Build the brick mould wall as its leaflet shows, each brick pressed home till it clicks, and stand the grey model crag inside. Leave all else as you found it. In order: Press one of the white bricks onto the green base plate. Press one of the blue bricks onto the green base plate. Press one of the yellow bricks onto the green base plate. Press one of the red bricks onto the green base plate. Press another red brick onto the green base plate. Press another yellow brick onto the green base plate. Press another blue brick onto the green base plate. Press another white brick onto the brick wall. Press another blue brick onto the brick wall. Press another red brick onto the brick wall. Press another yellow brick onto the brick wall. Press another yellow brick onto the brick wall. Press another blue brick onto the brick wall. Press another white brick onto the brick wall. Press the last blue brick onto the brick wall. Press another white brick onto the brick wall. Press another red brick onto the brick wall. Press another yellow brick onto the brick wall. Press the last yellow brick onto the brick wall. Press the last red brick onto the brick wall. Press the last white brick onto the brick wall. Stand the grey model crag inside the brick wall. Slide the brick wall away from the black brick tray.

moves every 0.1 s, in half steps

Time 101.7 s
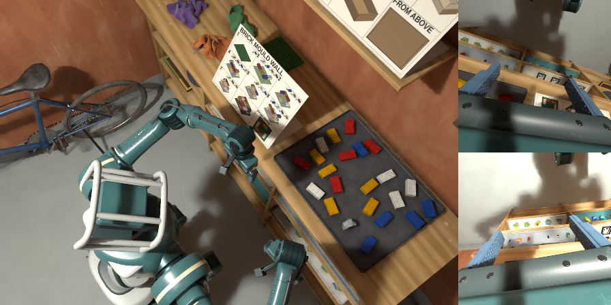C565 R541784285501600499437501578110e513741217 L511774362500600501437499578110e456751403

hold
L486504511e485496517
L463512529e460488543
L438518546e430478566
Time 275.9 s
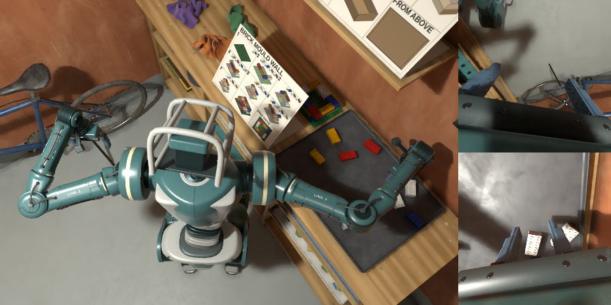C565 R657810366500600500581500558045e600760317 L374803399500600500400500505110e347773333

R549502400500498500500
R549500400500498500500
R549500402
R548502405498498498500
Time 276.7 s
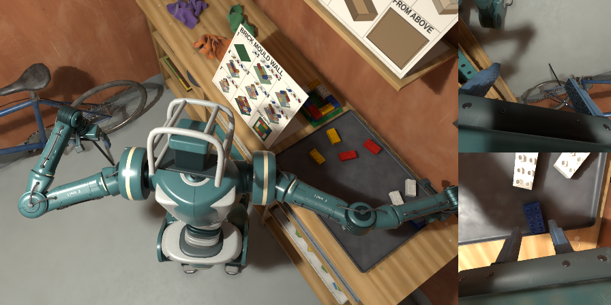C565 R674813331499600500580500560045e601763317 L374802399500600500400500505110e347773333

R502502498
hold
hold
R500518502
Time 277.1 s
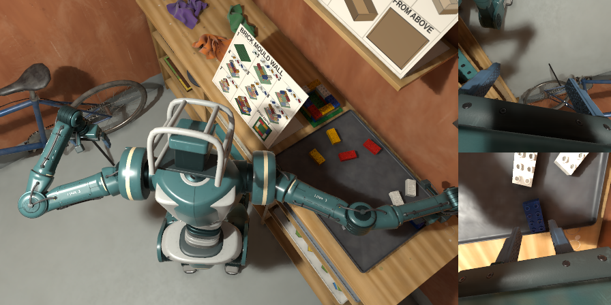C565 R675814331500600500580500560045e601763317 L374803399500600500400500505110e347773333

R499536506
R499546506
R499544504
R500534500
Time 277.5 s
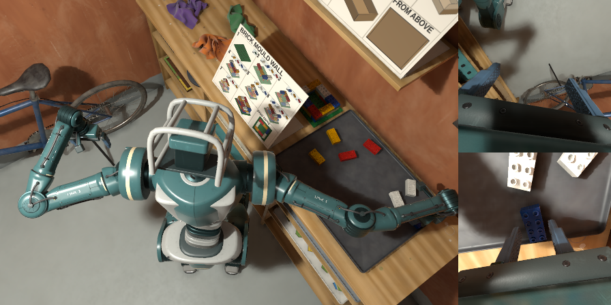C565 R674822332500600500580500560045e601767316 L374803399500600500400500505110e347773333

R500522500
R500510500
hold
hold
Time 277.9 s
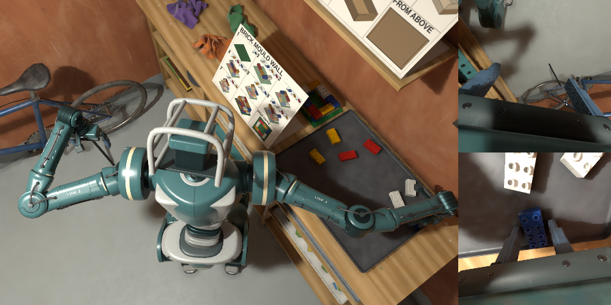C565 R675825332500600500580500560045e601768316 L374803399500600500400500505110e347773333

R500500500500498500477
hold
hold
hold
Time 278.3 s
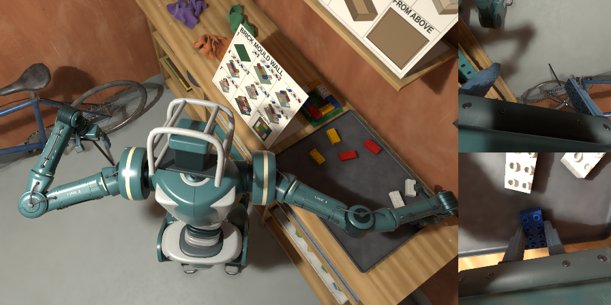C565 R674825332500600500580500561031e601768316 L374803399500600500400500505110e347773333

hold
hold
R500494500
R499466504
R493438514500496500500
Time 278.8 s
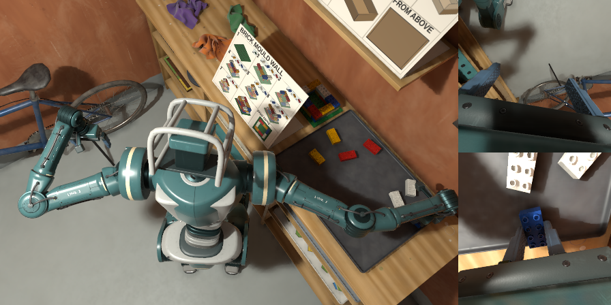C565 R674820333500600500579500561030e601767316 L374802399500600500400500505110e347773333

R477440546500484500500
R459460578500472500500
R450480596500466502500
R447492601502464502500
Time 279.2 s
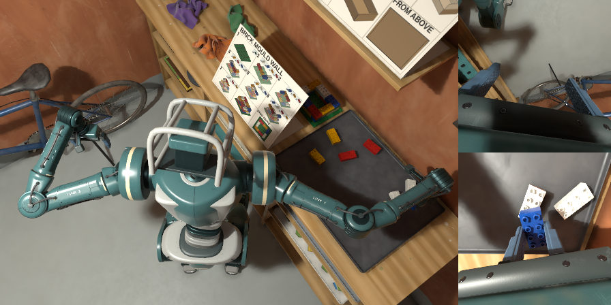C565 R666813349500600499565500576030e599762314 L374803399500600500400500505110e347773333

R447496603502464502500
R447494601500466502500
R447494601500466502500
R447496601500464502500
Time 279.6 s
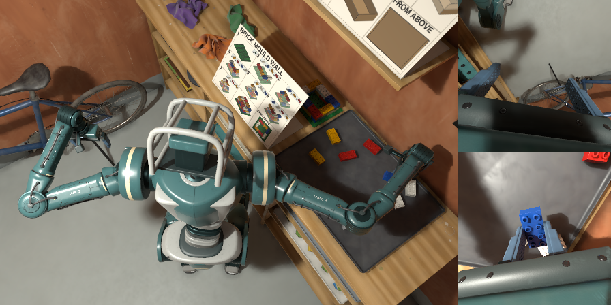C565 R655811370500600500544500590030e600762317 L374803399500600500400500505110e347773333

R447496601500464500500
R447496603500464500500
R449494600500466502500
R449494600502466502500
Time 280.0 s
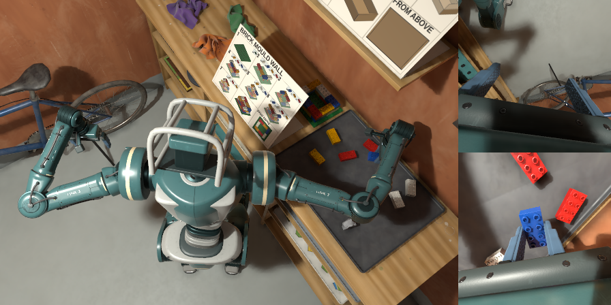C565 R644810391500600499519501598030e605763325 L374803399500600500400500505110e347773333

R447494601502464500500e524522558
R449496600500464500500e524528567
R447496601500464500500e524532579
R449494600500466500500
